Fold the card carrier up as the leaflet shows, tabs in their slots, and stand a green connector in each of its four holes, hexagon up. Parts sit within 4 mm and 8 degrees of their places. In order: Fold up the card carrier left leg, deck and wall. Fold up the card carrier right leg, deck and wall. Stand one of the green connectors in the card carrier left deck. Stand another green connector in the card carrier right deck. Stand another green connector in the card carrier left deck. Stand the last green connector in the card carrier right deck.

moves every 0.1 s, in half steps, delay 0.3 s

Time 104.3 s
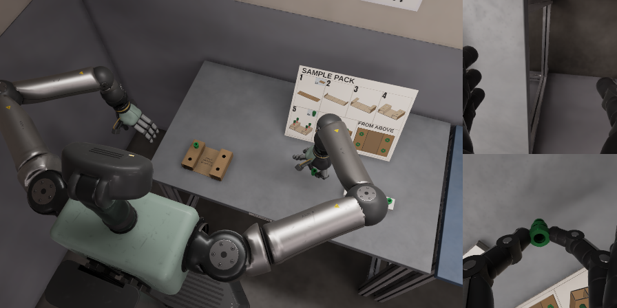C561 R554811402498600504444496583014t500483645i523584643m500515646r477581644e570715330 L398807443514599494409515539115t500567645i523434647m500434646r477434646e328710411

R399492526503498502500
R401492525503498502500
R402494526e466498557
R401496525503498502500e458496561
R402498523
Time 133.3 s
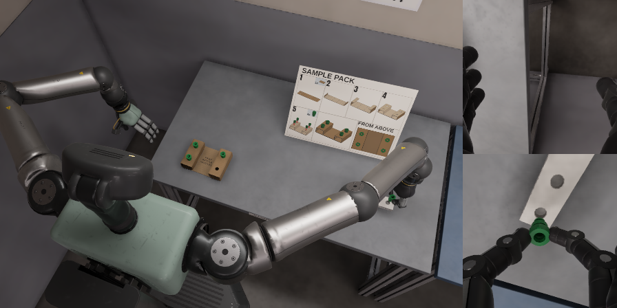C561 R629818375500600500484500599014t500483645i523584643m500515646r477584642e569725334 L398807443514599494409515539115t500567645i523434647m500434646r477434646e328710411

R458494506500498500500r500497501
R423484515502494501500i500498501r500496502
R405484518503492500500
R397494520503490500500
R393500522503490502500
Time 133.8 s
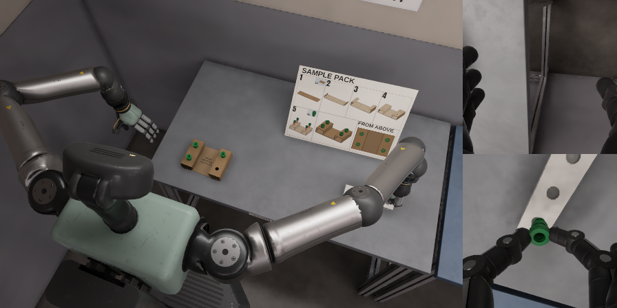C561 R621817377500600500482500598014t500483645i523580644m500515646r477580644e572721325 L398807443514599494409515539115t500567645i523434647m500434646r477434646e328710411

R395502523503490502500
R396502521502492501500
R393500522503492502500e497494500
R394498520503490502500e500492507
R397496520502490501500
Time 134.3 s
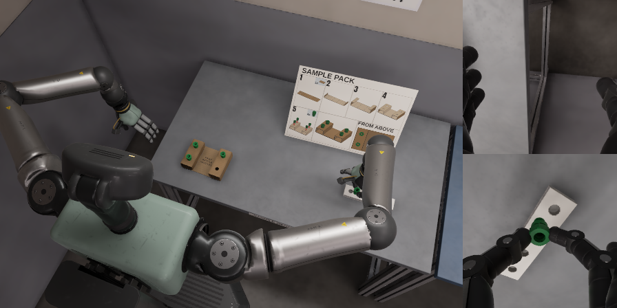C561 R593817384501600502473498596014t500483645i523579645m500515646r477578645e575720315 L398807443514599494409515539115t500567645i523434647m500434646r477434646e328710411

R396496521500490503500
R396496521502490504500
R395492523503490502500
R399490521502492501500
R396490521502492501500e485494549
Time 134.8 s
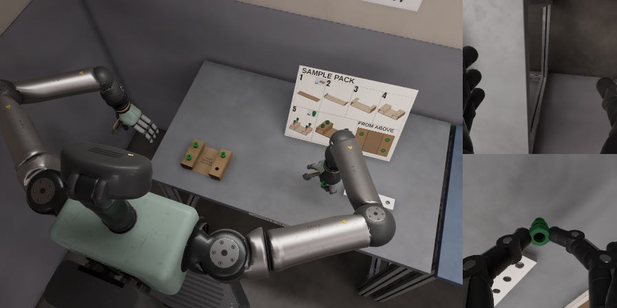C561 R563816391499600505463495593014t500483645i523579645m500515646r477578645e574720318 L398807443514599494409515539115t500567645i523434647m500434646r477434646e328710412

R396492521502490501500e484490553
R397488522502490501500
R397488522503490502500
R397492520503490502500
R400490519502492501500
